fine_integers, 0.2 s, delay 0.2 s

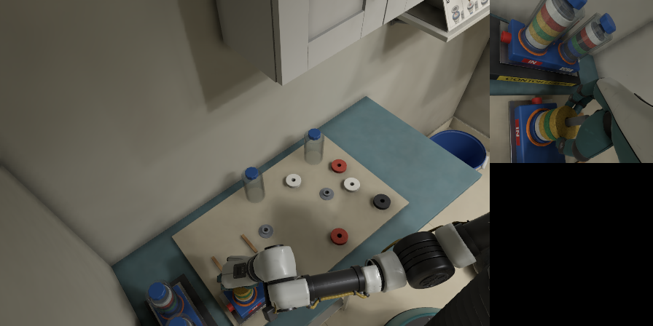R 697 -200 982, -2 -18 -98, 99 -12 0, 43, tips 14 16 124, 23 75 126, 6 74 125, -10 43 56, -22 42 51. Base. Camera 602 147 1965, 4 -60 -80, -99 9 -12
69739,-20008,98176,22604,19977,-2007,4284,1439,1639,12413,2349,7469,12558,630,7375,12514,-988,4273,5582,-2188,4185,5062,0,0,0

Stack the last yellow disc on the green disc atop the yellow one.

69686,-20036,100883,22816,19806,-1972,5669,1428,642,12433,2371,8531,12573,594,8431,12552,-993,4285,5728,-2170,4085,5257,-10,-5,-2
